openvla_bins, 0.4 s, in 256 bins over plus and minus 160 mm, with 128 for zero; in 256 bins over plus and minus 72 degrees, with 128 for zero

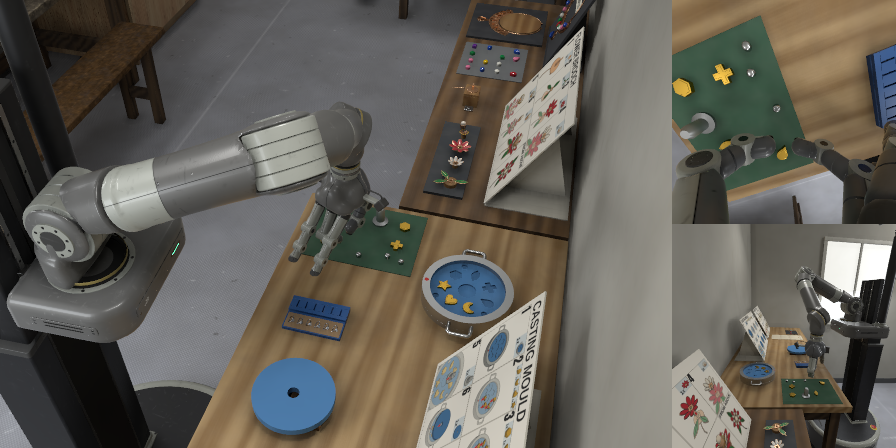R 17 26 1526, -1 74 67, -65 51 -57, 19, tips 0 -22 158, 30 124 157, 0 20 160, -30 123 158. Camera 1122, -1 -72 -69

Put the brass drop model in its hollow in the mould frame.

98 123 154 128 145 144 31 128 128 128 128 128 128 128 128 128 128 128 128
